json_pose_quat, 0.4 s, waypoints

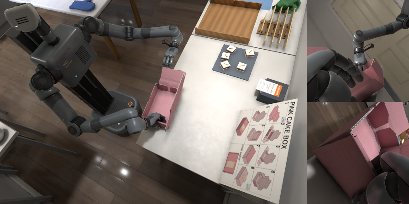R 675 -115 826, 41 -4 -91, -6 100 -7, 4, tips 14 41 122, 25 61 123, 6 62 123, -14 61 121. L 564 255 867, 7 -69 -72, -12 71 -69, 42, tips 17 -18 124, 26 -75 125, 6 -76 125, -15 -76 121. Base. Camera 923 -342 1768, -33 33 -89, 89 43 -17
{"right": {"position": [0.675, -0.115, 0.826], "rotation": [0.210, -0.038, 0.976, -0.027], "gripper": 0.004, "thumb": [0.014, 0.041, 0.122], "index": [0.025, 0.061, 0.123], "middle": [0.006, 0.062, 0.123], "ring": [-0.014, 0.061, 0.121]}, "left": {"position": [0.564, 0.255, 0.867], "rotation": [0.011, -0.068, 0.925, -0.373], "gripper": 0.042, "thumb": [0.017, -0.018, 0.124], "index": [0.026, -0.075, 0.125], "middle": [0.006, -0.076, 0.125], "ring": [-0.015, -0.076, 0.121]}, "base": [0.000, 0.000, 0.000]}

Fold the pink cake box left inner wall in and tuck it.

{"right": {"position": [0.676, -0.115, 0.825], "rotation": [0.209, -0.038, 0.977, -0.028], "gripper": 0.000, "thumb": [0.019, 0.067, 0.109], "index": [0.024, 0.045, 0.117], "middle": [0.006, 0.056, 0.121], "ring": [-0.014, 0.056, 0.119]}, "left": {"position": [0.622, 0.228, 0.885], "rotation": [0.012, -0.071, 0.923, -0.377], "index": [0.026, -0.076, 0.125]}}
